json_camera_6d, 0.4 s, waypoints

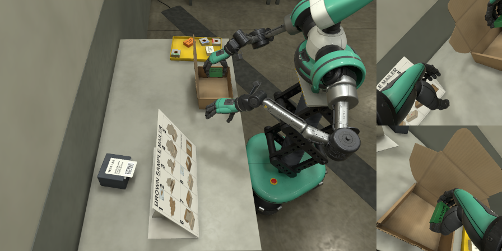R 136 -256 1590, 1 63 78, -100 2 0, 58, tips 15 10 124, 21 84 126, 4 83 126, -13 83 122, -27 81 109. L 133 -39 1368, -18 57 80, 92 39 -7, 69, tips 14 -5 124, 21 -89 125, 4 -89 125, -12 -90 122, -28 -91 108. Base. Camera 1208, 0 -63 -77
{"right": {"position": [0.136, -0.256, 1.590], "rotation": [0.015, 0.775, -0.632, -1.000, 0.017, -0.004], "gripper": 0.058, "thumb": [0.015, 0.010, 0.124], "index": [0.021, 0.084, 0.126], "middle": [0.004, 0.083, 0.126], "ring": [-0.013, 0.083, 0.122], "little": [-0.027, 0.081, 0.109]}, "left": {"position": [0.133, -0.039, 1.368], "rotation": [0.351, -0.723, 0.595, 0.920, 0.386, -0.073], "gripper": 0.069, "thumb": [0.014, -0.005, 0.124], "index": [0.021, -0.089, 0.125], "middle": [0.004, -0.089, 0.125], "ring": [-0.012, -0.090, 0.122], "little": [-0.028, -0.091, 0.108]}, "base": [0.000, 0.000, 0.000]}

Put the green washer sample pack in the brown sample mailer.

{"right": {"position": [0.139, -0.151, 1.592], "rotation": [-0.008, 0.772, -0.636, -1.000, -0.004, 0.007], "gripper": 0.044, "thumb": [0.014, 0.054, 0.112], "index": [0.021, 0.066, 0.124], "middle": [0.005, 0.059, 0.119], "ring": [-0.012, 0.076, 0.121], "little": [-0.027, 0.081, 0.109]}, "left": {"position": [0.133, -0.039, 1.368], "rotation": [0.351, -0.724, 0.594, 0.919, 0.386, -0.072], "gripper": 0.070, "thumb": [0.015, -0.005, 0.124], "index": [0.021, -0.089, 0.125], "middle": [0.004, -0.090, 0.125], "ring": [-0.012, -0.090, 0.122], "little": [-0.028, -0.091, 0.109]}, "base": [0.000, 0.000, 0.000]}
